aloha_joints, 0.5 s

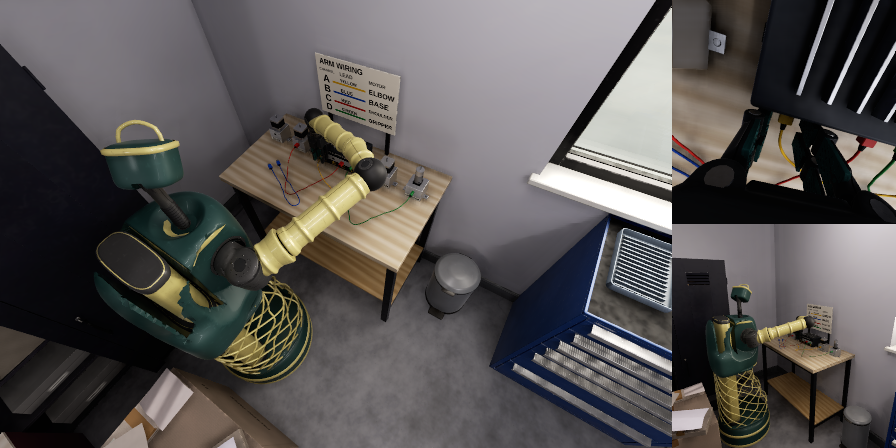R joints 106 25 73 95 104 80 -115, 764 8 65, 0 -1 -100, 2 -100 1, 36. Torso joints 553. Base. Camera -109 -789 1201, 42 37 -83, 56 -82 -8
[1.852, 0.437, 1.282, 1.651, 1.814, 1.395, -2.007, 0.32, 0.553, 0.000, 0.000, 0.000]

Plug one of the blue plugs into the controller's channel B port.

[1.900, 0.381, 1.346, 1.687, 1.862, 1.445, -2.152, 0.32, 0.553, 0.000, 0.000, 0.000]
